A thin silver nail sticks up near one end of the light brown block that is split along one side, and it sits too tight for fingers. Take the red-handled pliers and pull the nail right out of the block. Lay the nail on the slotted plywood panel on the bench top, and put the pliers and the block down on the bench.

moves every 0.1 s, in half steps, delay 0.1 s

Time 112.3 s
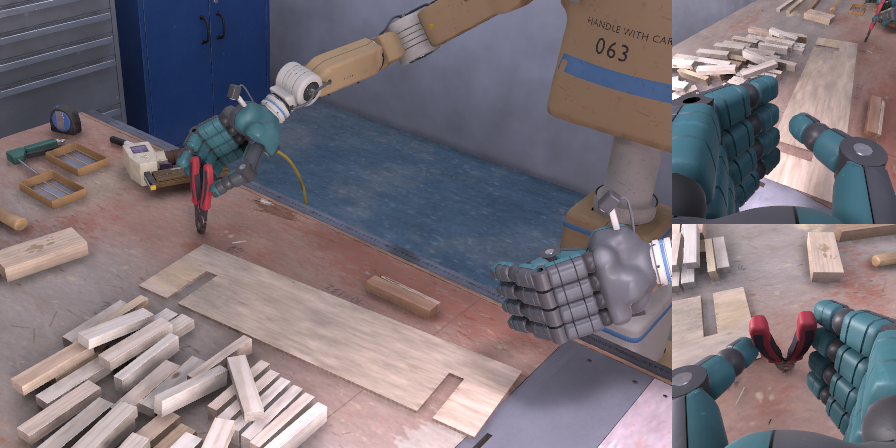C530 R442691622436555447437500577054t500459680i543539683m514539683r486539683l457539683e548645711 L567664490411539522524500597009t500519681i543484684m514484684r486484684l457484684e683658533

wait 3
R504498501
hold
hold
R503500501
R502500499
R500498500
R500500500
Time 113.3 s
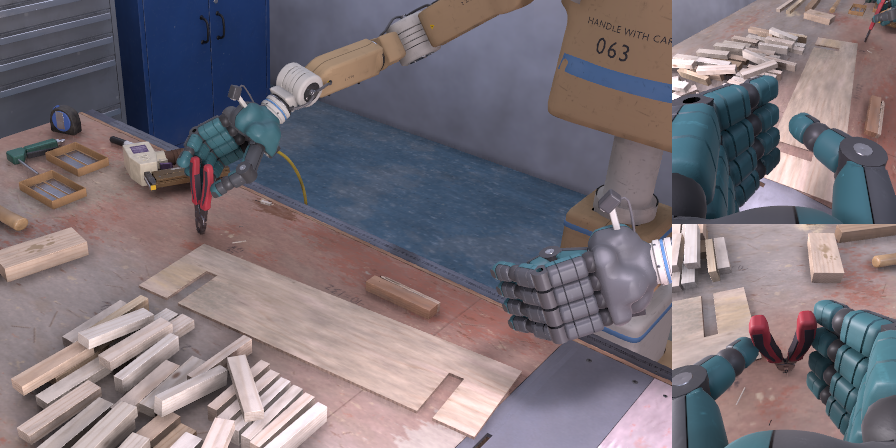C530 R442691622435555447437500577054t500459680i543539683m514539683r486539683l457539683e548645711 L567664490411539522524500597009t500519681i543484684m514484684r486484684l457484684e683658533

R500500500
R502500499
hold
R503500501
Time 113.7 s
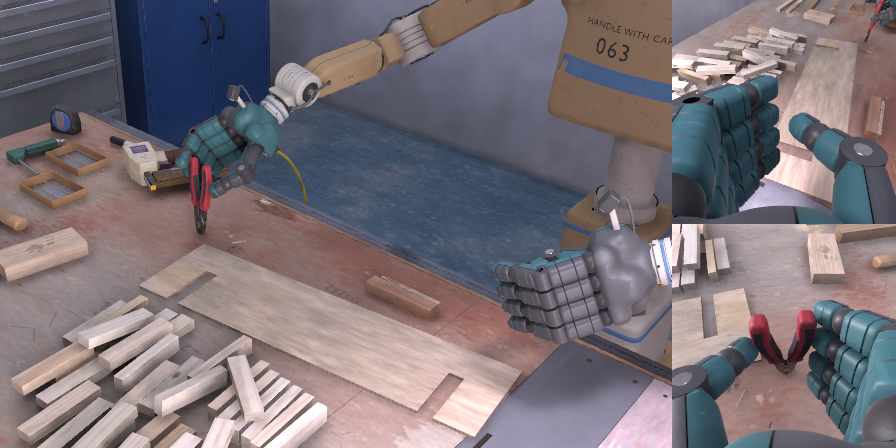C530 R441691621435555447437500577054t500459680i543539683m514539683r486539683l457539683e547645710 L567664490411539522524500597009t500519681i543484684m514484684r486484684l457484684e683658533

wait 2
R503498501
R500498500
hold
R502498499
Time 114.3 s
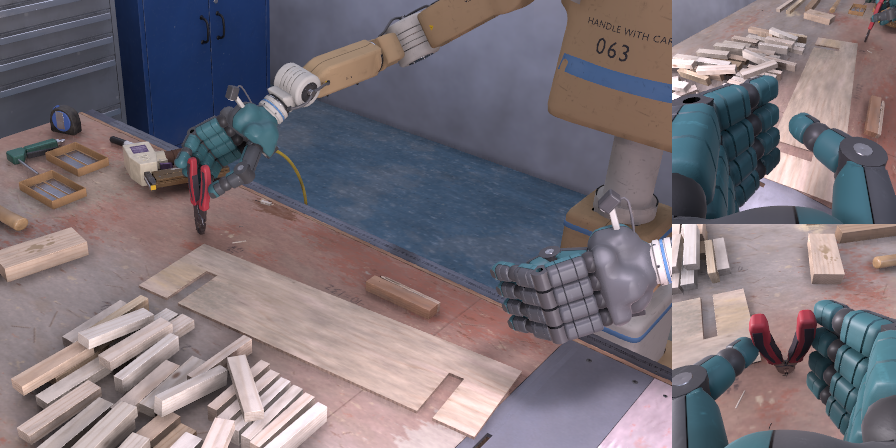C530 R441691621435555447437500577054t500459680i543539683m514539683r486539683l457539683e547645709 L567664490411539522524500597009t500519681i543484684m514484684r486484684l457484684e683658533

R502498499
R499498498
hold
hold
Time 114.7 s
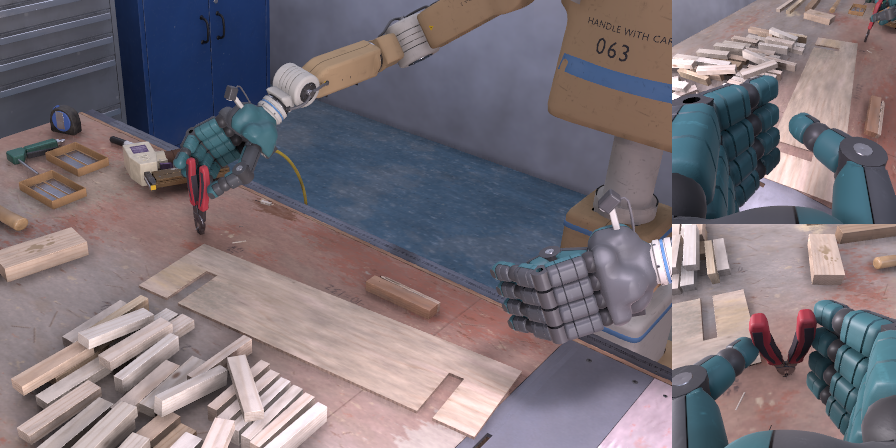C530 R440691621436556447437500577054t500459680i543539683m514539683r486539683l457539683e547646709 L567664490411539522524500597009t500519681i543484684m514484684r486484684l457484684e683658533

hold
hold
hold
hold
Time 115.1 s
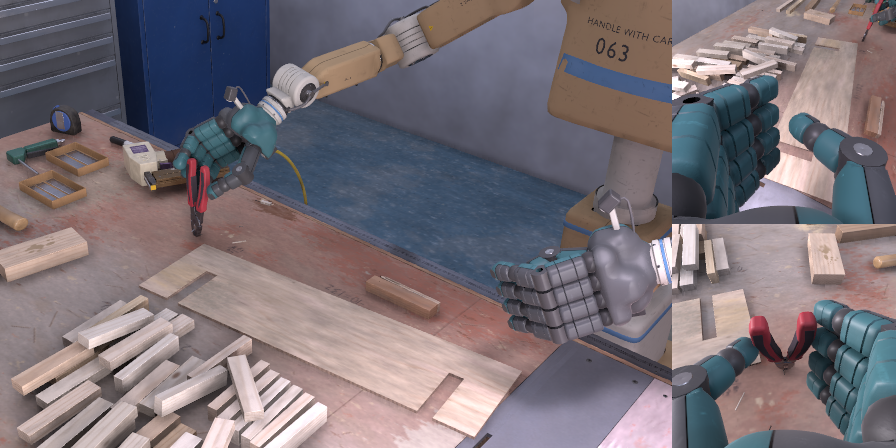C530 R440691621436555447437500577054t500459680i543539683m514539683r486539683l457539683e547646709 L567664490411539522524500597009t500519681i543484684m514484684r486484684l457484684e683658533

hold
hold
hold
hold
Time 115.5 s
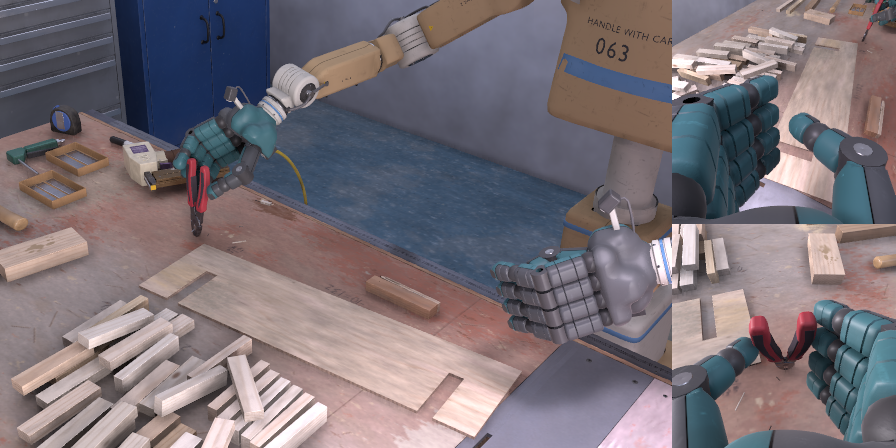C530 R440691620436555447437500577054t500459680i543539683m514539683r486539683l457539683e547646709 L567664490411539522524500597009t500519681i543484684m514484684r486484684l457484684e683658533

hold
hold
hold
hold
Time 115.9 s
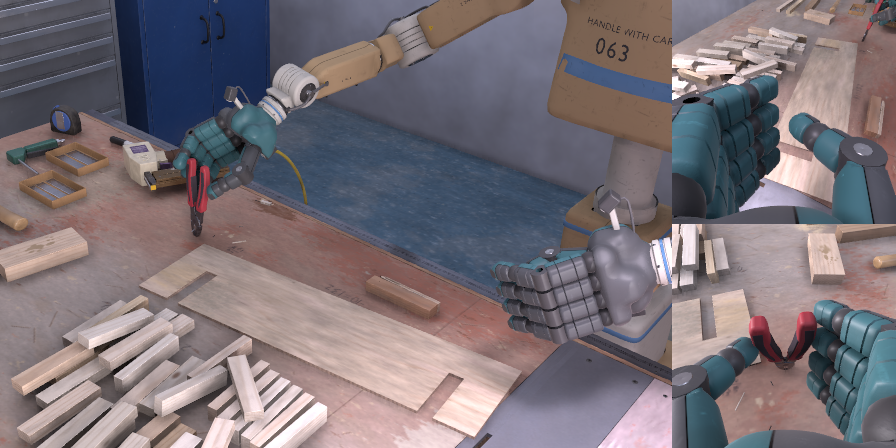C530 R440691620436555447437500577054t500459680i543539683m514539683r486539683l457539683e547646709 L567664490411539522524500597009t500519681i543484684m514484684r486484684l457484684e683658533

hold
hold
hold
hold
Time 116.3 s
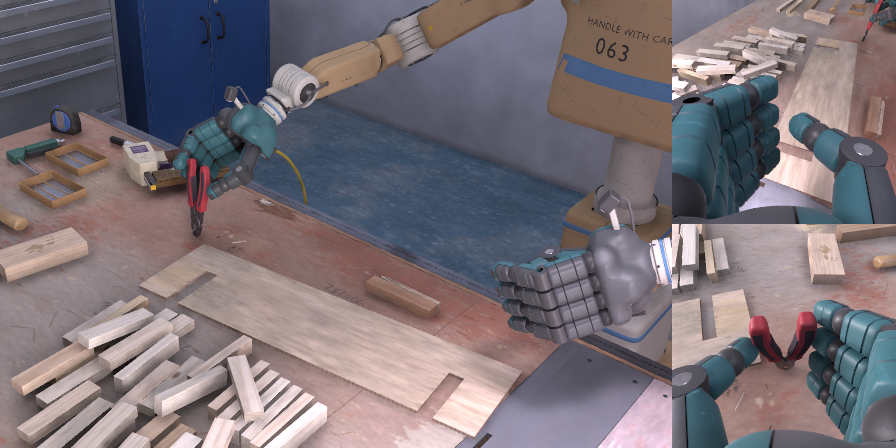C530 R440691620436555447437500577054t500459680i543539683m514539683r486539683l457539683e547646709 L567664490411539522524500597009t500519681i543484684m514484684r486484684l457484684e683658533

hold
hold
hold
hold
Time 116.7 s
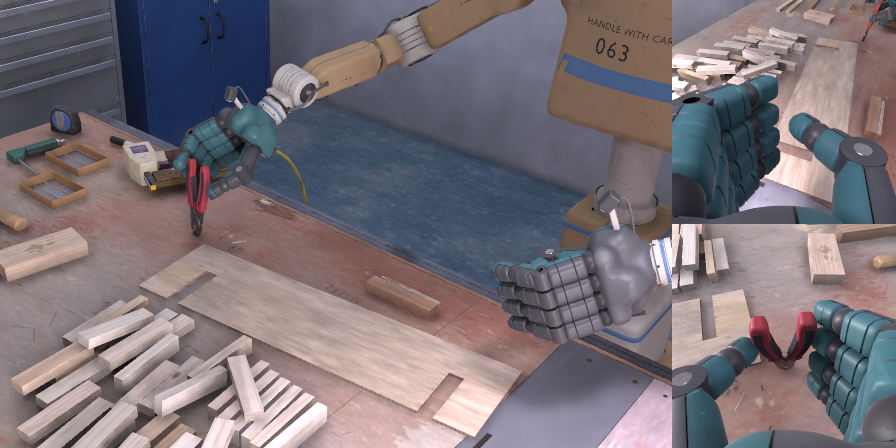C530 R440691620436555447437500577054t500459680i543539683m514539683r486539683l457539683e547646709 L567664490411539522524500597009t500519681i543484684m514484684r486484684l457484684e683658533

hold
hold
hold
hold
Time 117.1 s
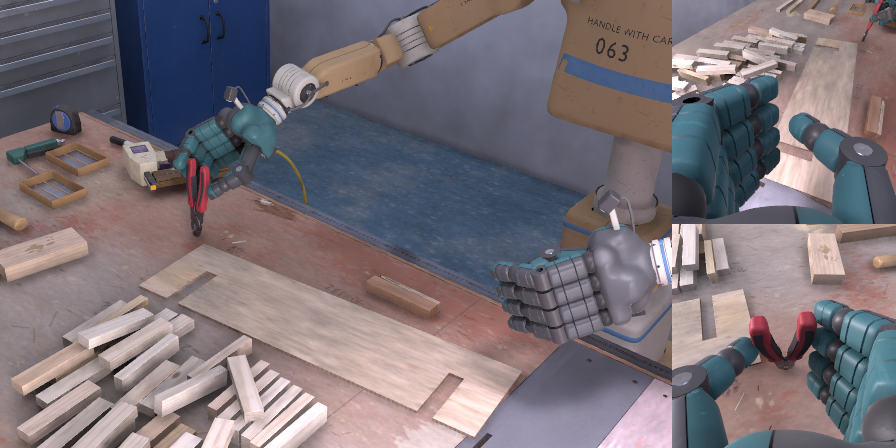C530 R440691620436555447437500577054t500459680i543539683m514539683r486539683l457539683e547646709 L567664490411539522524500597009t500519681i543484684m514484684r486484684l457484684e683658533

hold
hold
hold
hold
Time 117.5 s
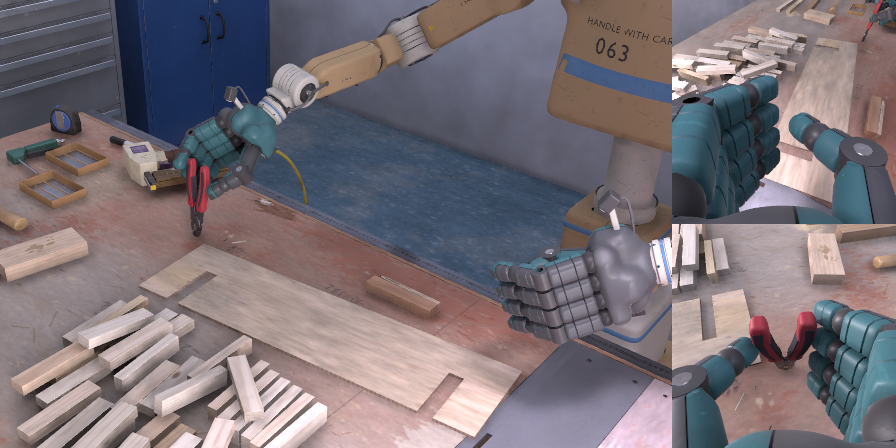C530 R440691620436555447437500577054t500459680i543539683m514539683r486539683l457539683e547646709 L567664490411539522524500597009t500519681i543484684m514484684r486484684l457484684e683658533

hold
hold
hold
hold
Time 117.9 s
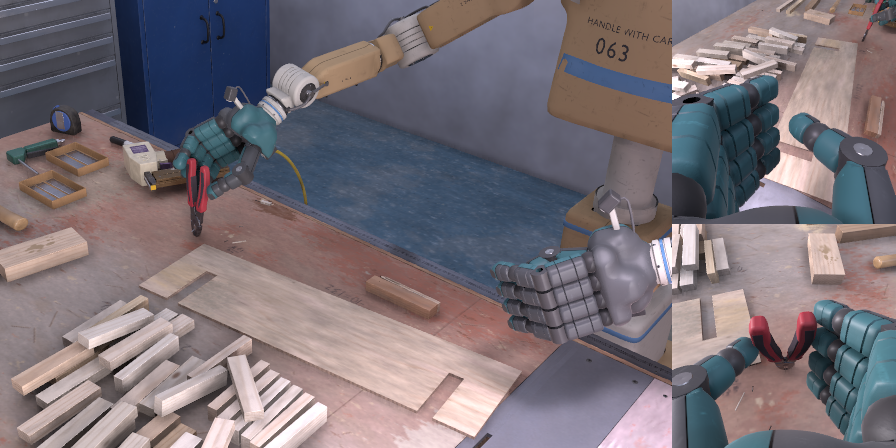C530 R440691620436555447437500577054t500459680i543539683m514539683r486539683l457539683e547646709 L567664490411539522524500597009t500519681i543484684m514484684r486484684l457484684e683658533

hold
hold
hold
hold
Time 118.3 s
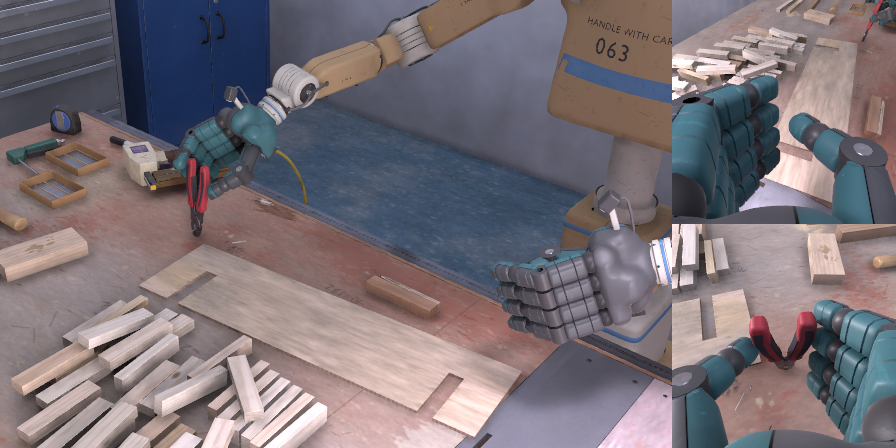C530 R440691620436555447437500577054t500459680i543539683m514539683r486539683l457539683e547646709 L567664490411539522524500597009t500519681i543484684m514484684r486484684l457484684e683658533

hold
hold
hold
hold
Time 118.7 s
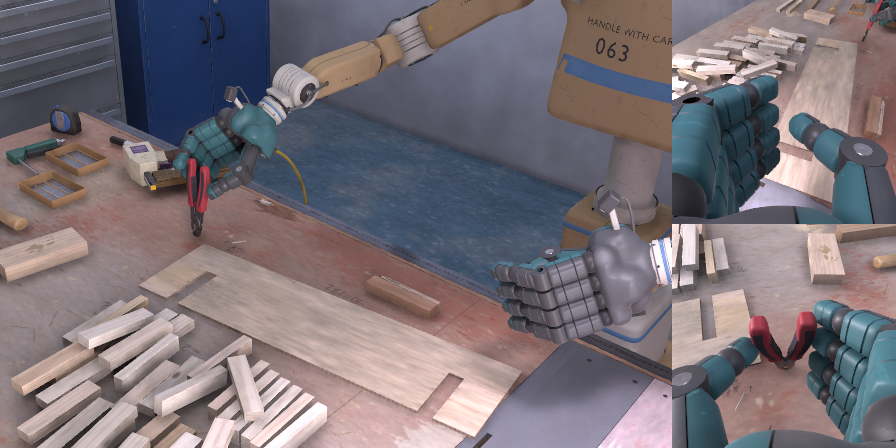C530 R440691620436555447437500577054t500459680i543539683m514539683r486539683l457539683e547646709 L567664490411539522524500597009t500519681i543484684m514484684r486484684l457484684e683658533

hold
hold
hold
hold
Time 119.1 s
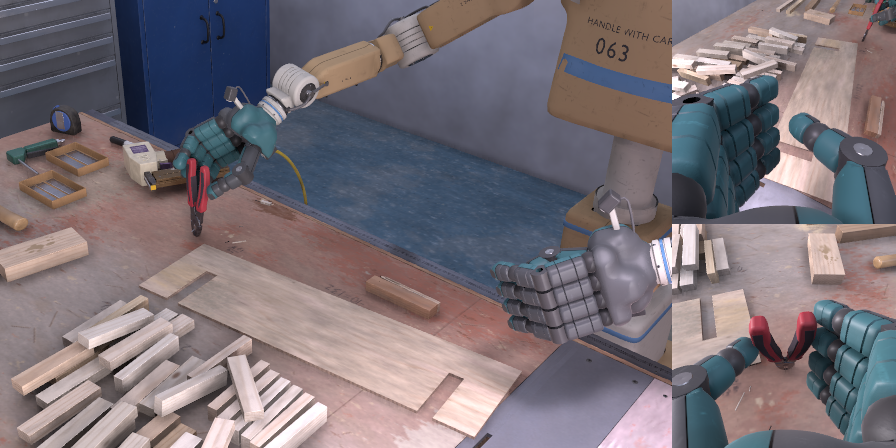C530 R440691620436555447437500577054t500459680i543539683m514539683r486539683l457539683e547646709 L567664490411539522524500597009t500519681i543484684m514484684r486484684l457484684e683658533

hold
hold
hold
hold
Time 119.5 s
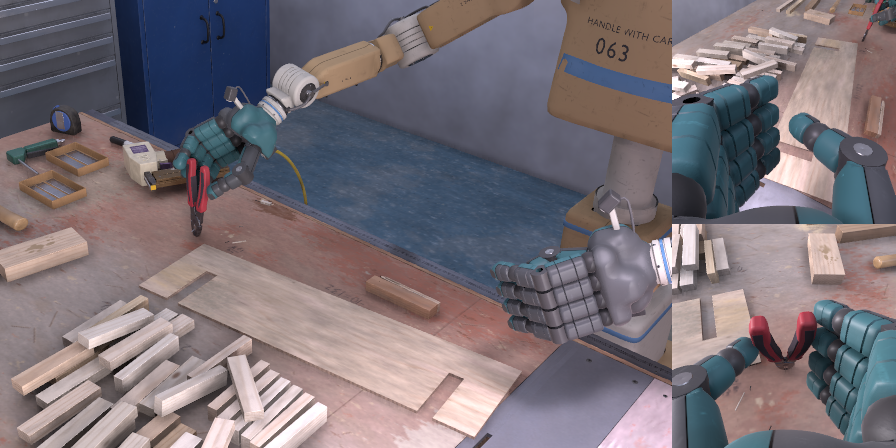C530 R440691620436555447437500577054t500459680i543539683m514539683r486539683l457539683e547646709 L567664490411539522524500597009t500519681i543484684m514484684r486484684l457484684e683658533

hold
hold
hold
hold
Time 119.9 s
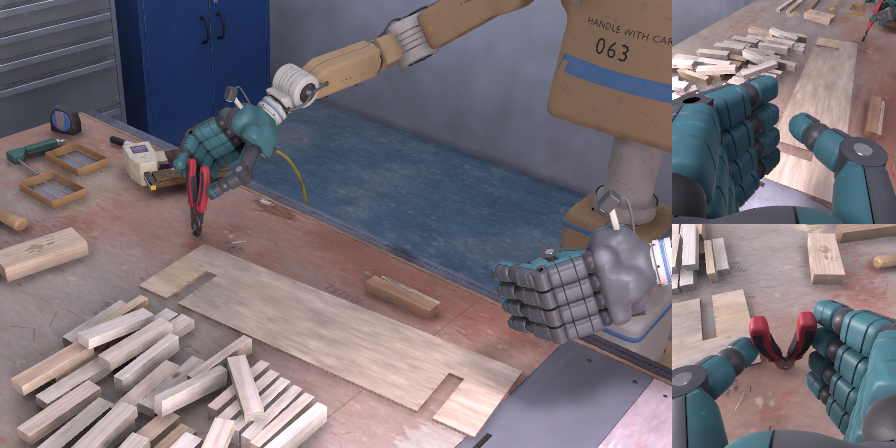C530 R440691620436555447437500577054t500459680i543539683m514539683r486539683l457539683e547646709 L567664490411539522524500597009t500519681i543484684m514484684r486484684l457484684e683658533

hold
hold
hold
hold
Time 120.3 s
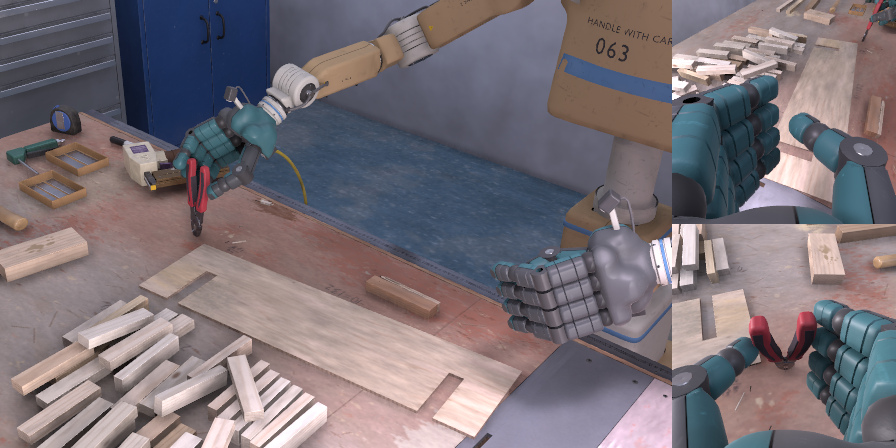C530 R440691620436555447437500577054t500459680i543539683m514539683r486539683l457539683e547646709 L567664490411539522524500597009t500519681i543484684m514484684r486484684l457484684e683658533

R504486501
R508480499500498500500
R511482496499490503500
R516488497499480503500
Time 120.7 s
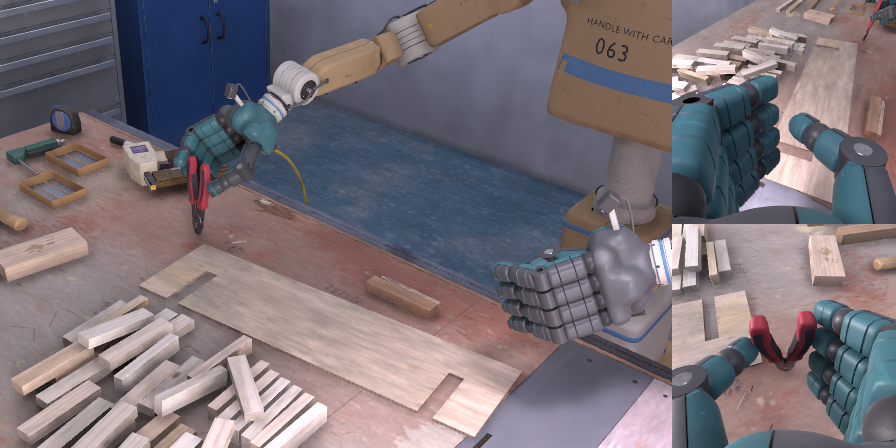C530 R441690620436555446435500576054t500459680i543539683m514539683r486539683l457539683e547645709 L566664490411539522524500597009t500519681i543484684m514484684r486484684l457484684e683658533

R521492495497472503500
R527492491497468503500
R527492491497468503500
R526490489495466504500
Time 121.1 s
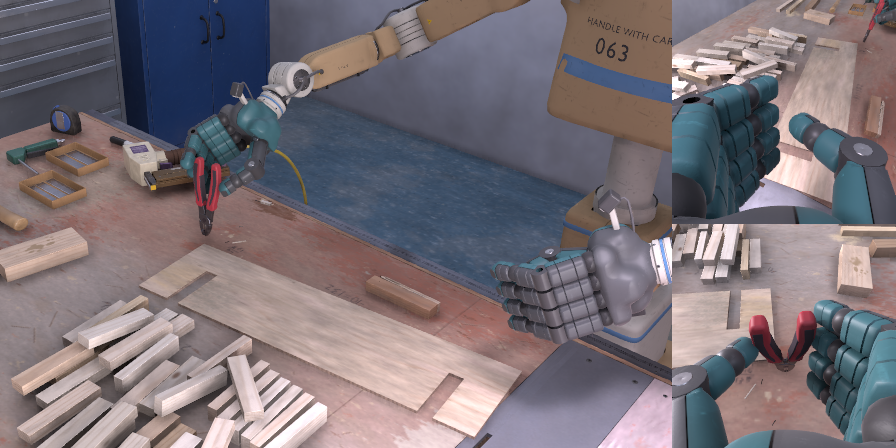C530 R445689618448553433421500561054t500459680i543539683m514539683r486539683l457539683e546642712 L567664490411539522524500597009t500519681i543484684m514484684r486484684l457484684e683658533

R524494490497464503500
R522496490498464501500
R522498490498468501500
R520496491496474501500
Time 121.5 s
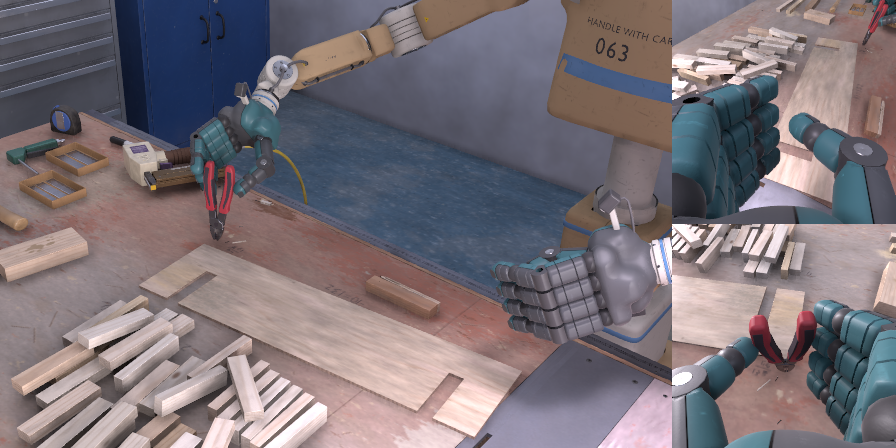C530 R450689616467551420408500538054t500459680i543539683m514539683r486539683l457539683e544640710 L567664490411539522524500597009t500519681i543484684m514484684r486484684l457484684e683658533

R517500494498482501500
R509502497
R506500500500498500500
R504496501
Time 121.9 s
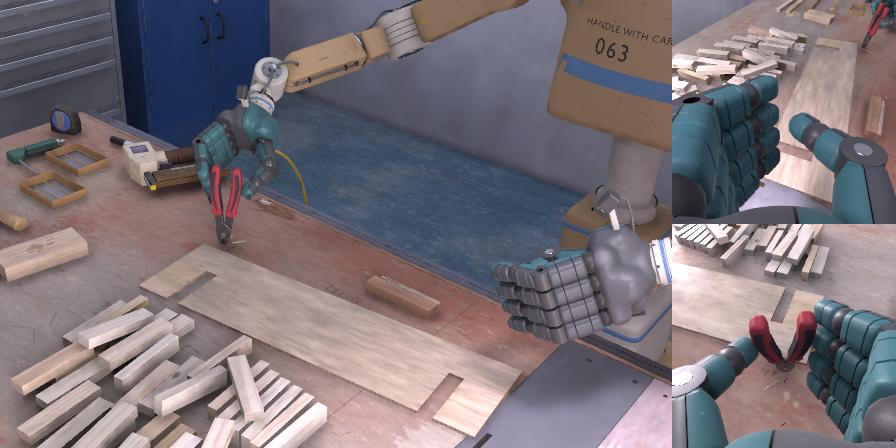C530 R452691615476550417404500528054t500459680i543539683m514539683r486539683l457539683e542641707 L567664490411539522524500597009t500519681i543484684m514484684r486484684l457484684e683658533

hold
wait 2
R505498503
R508500504
R507500508
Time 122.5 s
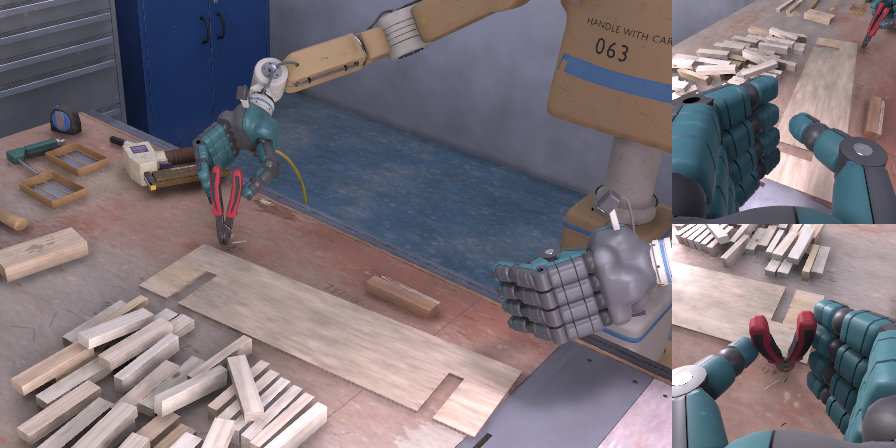C530 R453691615476550417404500527054t500459680i543539683m514539683r486539683l457539683e542641707 L567664490411539522524500597009t500519681i543484684m514484684r486484684l457484684e683658533

R507498508
R506498511
R506498511
R506498511
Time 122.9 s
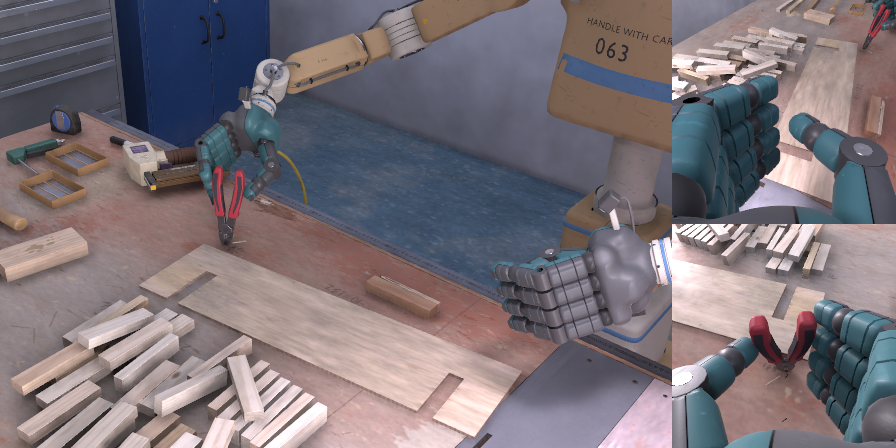C530 R453692616476550417404500528054t500459680i543539683m514539683r486539683l457539683e543641708 L567664490411539522524500597009t500519681i543484684m514484684r486484684l457484684e683658533

R506498513
R506496513
R506496513
R506494513
